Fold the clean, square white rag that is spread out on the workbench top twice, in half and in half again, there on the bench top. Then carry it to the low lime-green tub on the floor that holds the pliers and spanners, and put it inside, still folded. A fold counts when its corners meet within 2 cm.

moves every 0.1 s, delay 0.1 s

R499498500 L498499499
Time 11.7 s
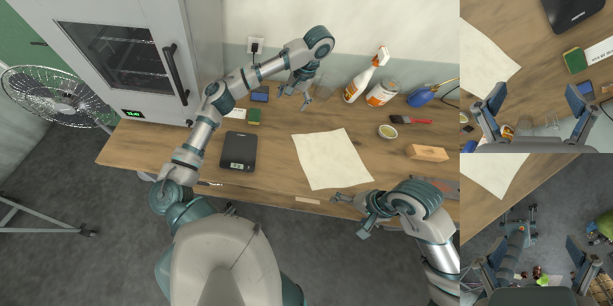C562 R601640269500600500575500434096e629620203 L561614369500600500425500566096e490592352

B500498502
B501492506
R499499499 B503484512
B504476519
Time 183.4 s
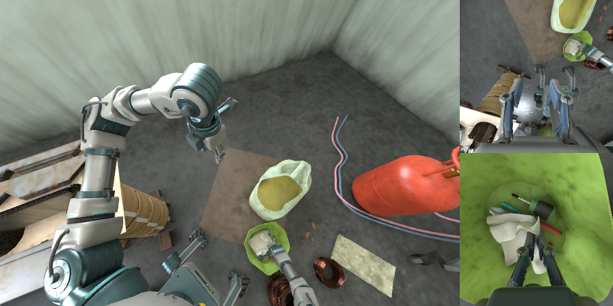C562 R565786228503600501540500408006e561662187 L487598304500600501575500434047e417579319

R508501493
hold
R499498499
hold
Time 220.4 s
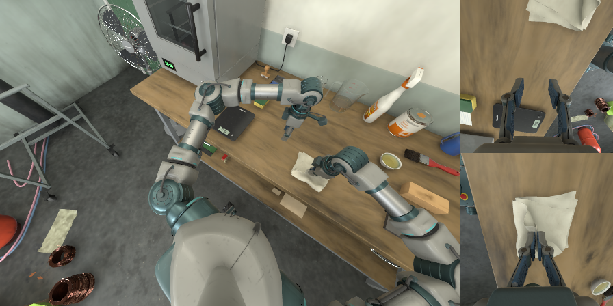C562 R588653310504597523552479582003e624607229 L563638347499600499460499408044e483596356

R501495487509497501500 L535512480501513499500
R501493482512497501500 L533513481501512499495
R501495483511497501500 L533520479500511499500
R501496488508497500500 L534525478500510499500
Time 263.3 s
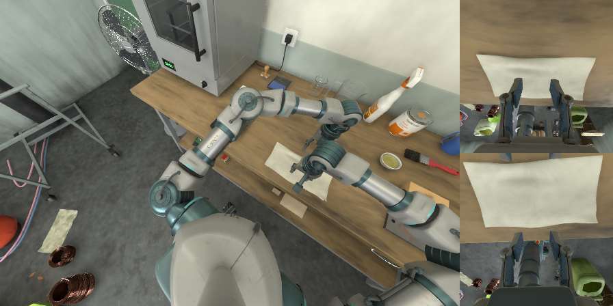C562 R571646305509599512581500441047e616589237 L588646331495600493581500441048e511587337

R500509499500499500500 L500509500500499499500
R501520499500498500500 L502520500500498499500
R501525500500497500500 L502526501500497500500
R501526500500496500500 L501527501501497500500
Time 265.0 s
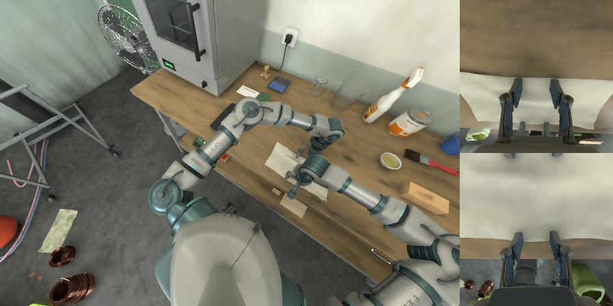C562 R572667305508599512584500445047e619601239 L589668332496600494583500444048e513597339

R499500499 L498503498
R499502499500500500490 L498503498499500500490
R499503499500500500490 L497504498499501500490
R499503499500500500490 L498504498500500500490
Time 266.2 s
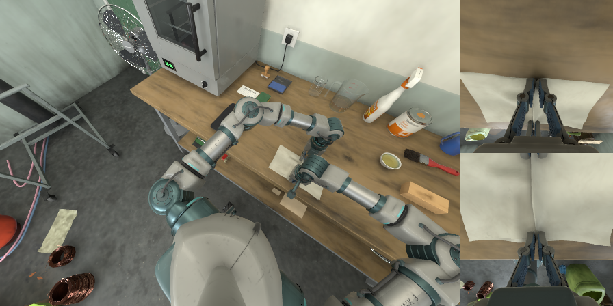C562 R572667305509599513584499445004e619601239 L590667332497600494583500444006e513597339

L499502500
hold
R500502499499500501490 L499502500500500500490
hold
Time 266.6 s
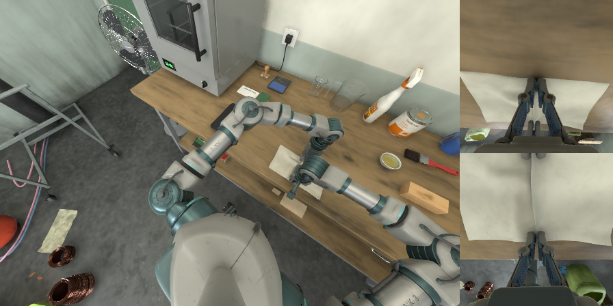C562 R572667305509599513584500445003e619601239 L589667332496600494583499444005e513597339

hold
R501493498 L501494498
R503483496 L504484496
R506473494 L506473495
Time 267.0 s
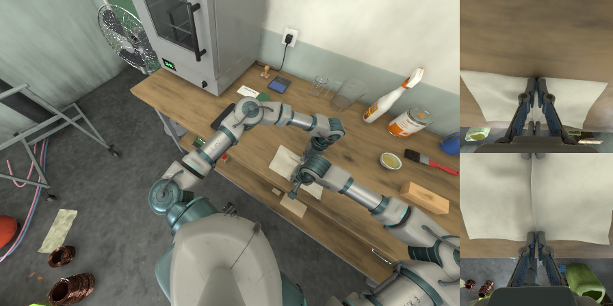C562 R572665304508599512584500445003e619601238 L590666331496600494583500444004e513597338

R507467492 L506466493500500500500
R509462490 L508462491
R512460489500500499500 L511460490
R516460488498500497500 L515460489498500498500
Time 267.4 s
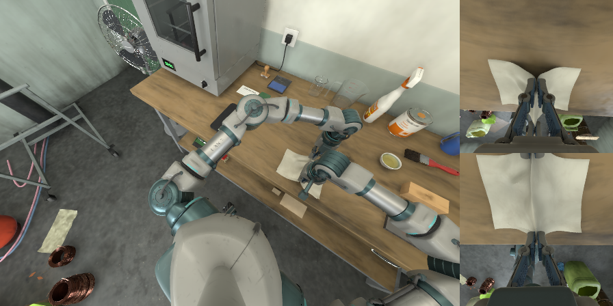C562 R576650301508599513584500445003e621594232 L594651329496600494583500445004e515591335

R518461488496500495500 L519460486496500494500
R519463487494500492500e495478493 L521464485495500492500
R520466486493500490500e494478494 L522467485494500491500
R518471488494501491500e495484496 L519471487495500491500
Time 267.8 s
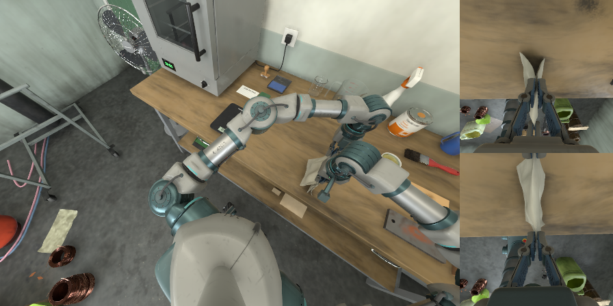C562 R585634295517598507583490446003e620585226 L603635323504599488583489445004e520586328

R515477491495501492500e495487498 L515476489496500492500
R508487496497500495500 L507486493497500495500
R501495499 L501495498
hold
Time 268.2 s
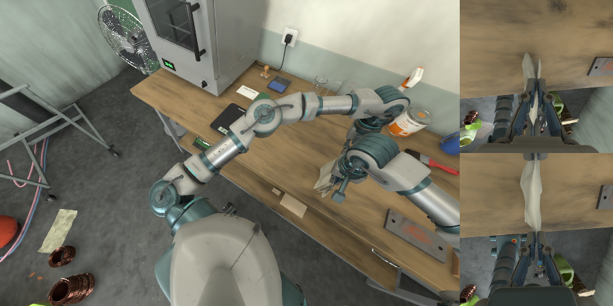C562 R591626292525597502582480446003e618579224 L608626319513598482581479446004e522585324

hold
hold
hold
R498499500
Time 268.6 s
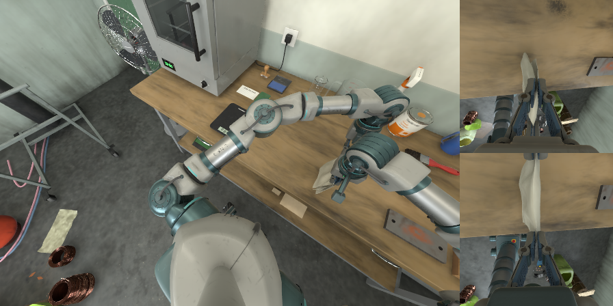C562 R590626292525597502582479446003e618579224 L609627319513598482581479446004e522585323

R498499501 L497499500
hold
R498499500 L497498499
hold
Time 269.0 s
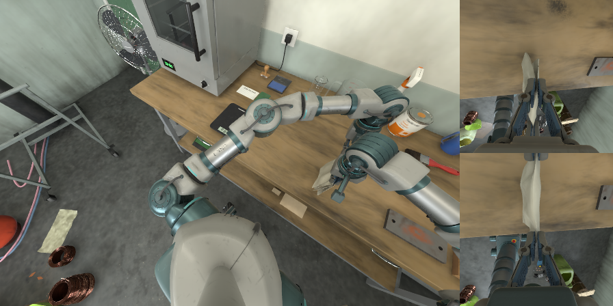C562 R590626292525597502582479446003e618579224 L608627319513598482581479446004e522585324

hold
hold
hold
hold
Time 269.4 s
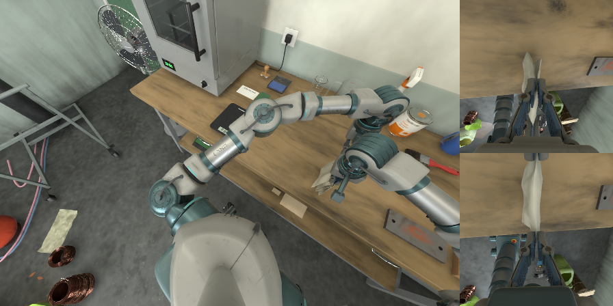C562 R590626292525597502582479446003e618579224 L608627319513598482581479446004e522584324

hold
hold
hold
hold
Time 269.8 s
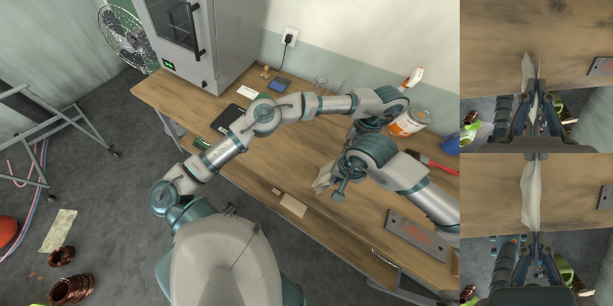C562 R590626292525597502582479446003e618579224 L608627319513598482581479446004e522585324

hold
hold
hold
hold
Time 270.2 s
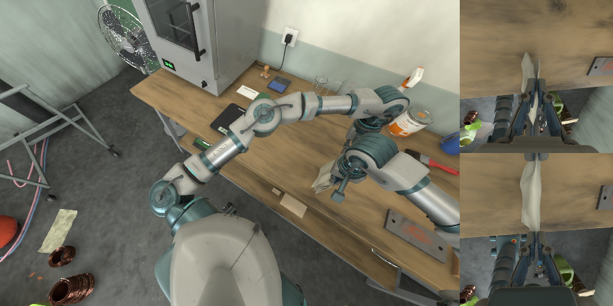C562 R590626292525597502582479446003e618579224 L608627319513598482581479446004e522585324

hold
hold
hold
hold
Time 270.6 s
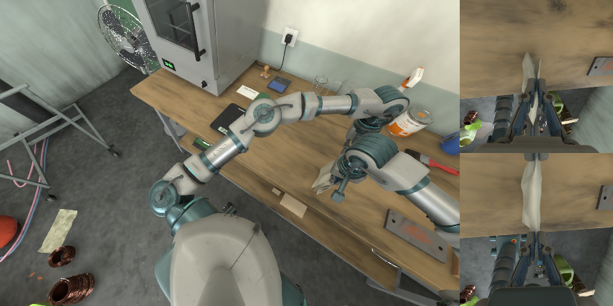C562 R590626292525597502582479446003e618579224 L608627319513598482581479446004e522585324

hold
hold
hold
hold
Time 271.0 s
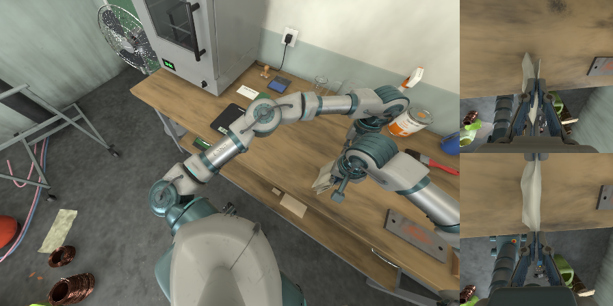C562 R590626292525597502582479446003e618579224 L608627319513598482581479446004e522585324

R492504501496500495500 L491505503497499495500
R486509502493500491500e485487523 L483511506494499489500
R480511504492500488500e476478528 L476513510491500486500
R476512505491500487500e469475532 L473512511490500486500
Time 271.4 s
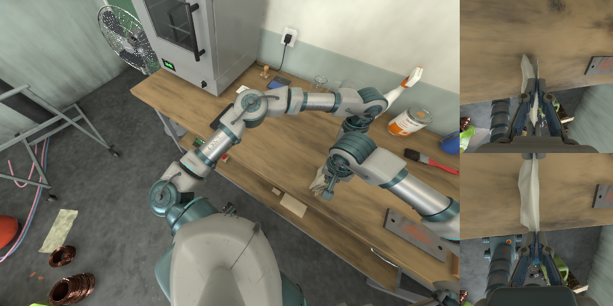C562 R586630293534594495580469448003e614576230 L604631321523595478579468448004e513585334

R473514508492500488500e468485537 L470512512492500489500
R472513513494500491500e466491538 L469511515494500491500
R472513515495500493500e463491536 L470510517494501492500
R472511516496500494500 L471510518495501493500
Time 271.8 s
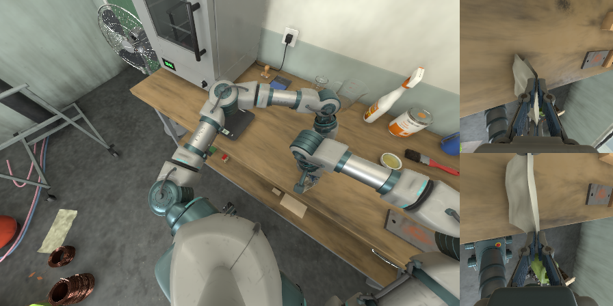C562 R576636297549586485573450453003e601568244 L593636326538587468572450452004e495591349

R471513517498500496500 L470513518497500496500
R471516517499500498500 L471517518498500498500
R471519516501500501500 L472519517500500500500
R472521516502500503500 L473520516502500502500
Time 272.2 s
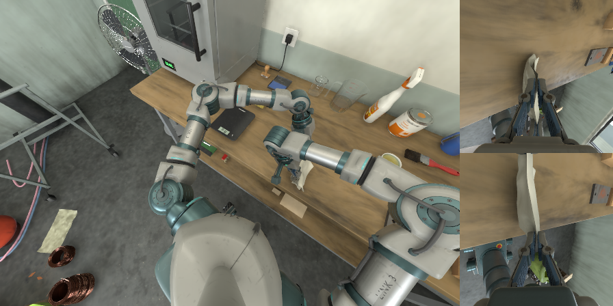C562 R564643305554582481569444454003e587570259 L580643334543583464569444454004e479598357

R474522515503500504500 L474521516502500504500e481507505
R475523515503499504500 L475522516502500504500e483507503
R474523515503499504500 L475522516503500504500e484507503
R473522516503500505500 L475521516503500504500
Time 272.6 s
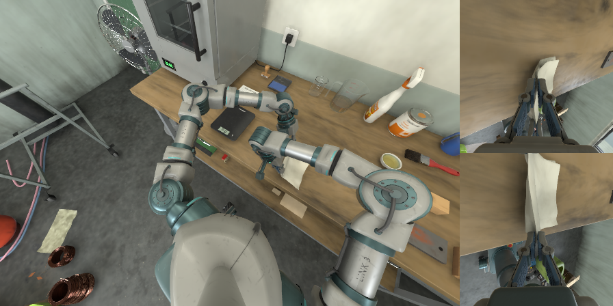C562 R552653313550585484572449453003e579577268 L569653341539586466572449453004e469601359

R472519516503500505500 L476519516503500503500
R474517516502500504500 L476517516502500503500
R479513514502500503500 L479513513502500503500
R485509509502500503500 L484509510502500502500
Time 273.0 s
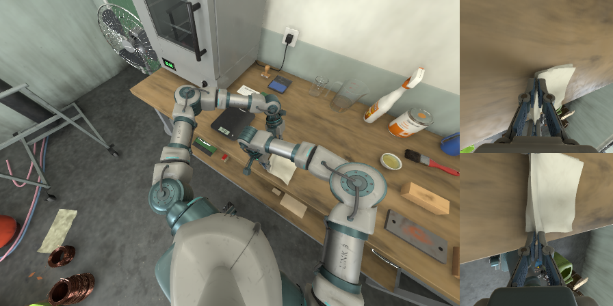C562 R541662320546588487574454451003e571585275 L558662348535588469574454451004e461604360

R492504503 L492504504
hold
hold
hold
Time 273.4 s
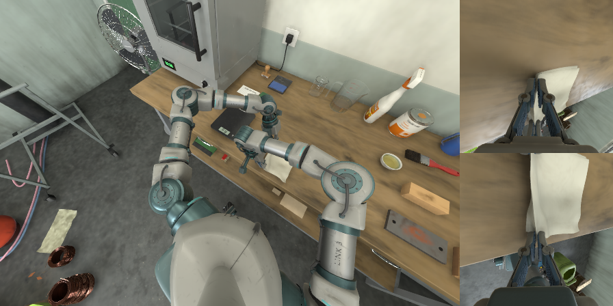C562 R538664322545589488575456451003e568588276 L556664350533589470575455451004e459605360

R500499499
hold
hold
hold
R502488495502498503500 L501490497502499503500
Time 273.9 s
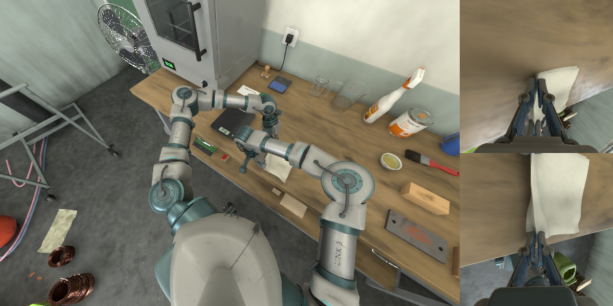C562 R538664322544589488575456451003e569588276 L556664350533589470575455451004e459605360

R505476492504497506500 L501480494503497506500
R507467488505496509500 L502470491505496508500
R507462485505495510500 L500466491506495510500
R505461486505493511500 L496464492506494511500
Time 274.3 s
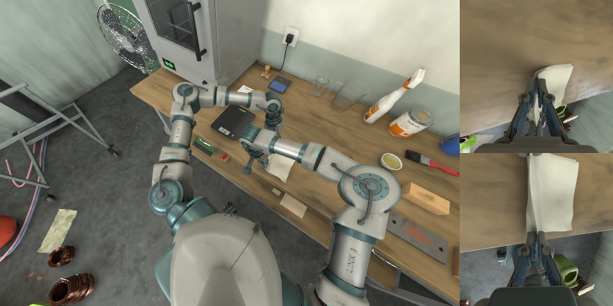C562 R540656320538593495580465452003e577582271 L556657348528593475580463452004e462599359

R501463488505491511500 L492464494505493511500e510471492
R496466491504488510500 L488468495504490510500e505473492
R493470492503487510500 L483471496504488510500e498480494
R492477493502489508500 L478473495504487510500e495482494
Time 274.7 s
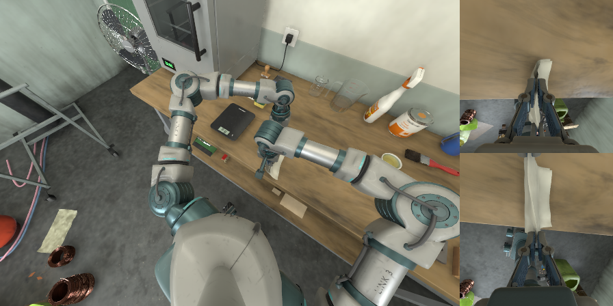C562 R540640316522597507591482462003e589575261 L552642346515598485589480460004e464587357

R493483494502491507500 L475474493503487510500e493483494
R492485491502490508500 L476478493503488509500e494484494
R490484487503488509500 L479481493502489508500
R488485486502486509500 L480485492501489508500
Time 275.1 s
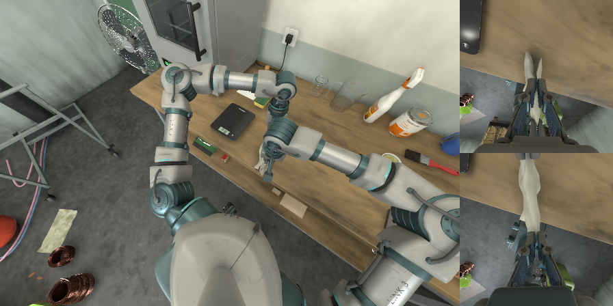C562 R537632313508599513597495478003e595575256 L542632344505600492597494477004e461579354

R486488486501484508500 L480489493501489507500
R486492486500484507500 L480492493501490506500
R486495485499484507500 L479494492500490505500
R488497486499487506500 L477496491500488505500
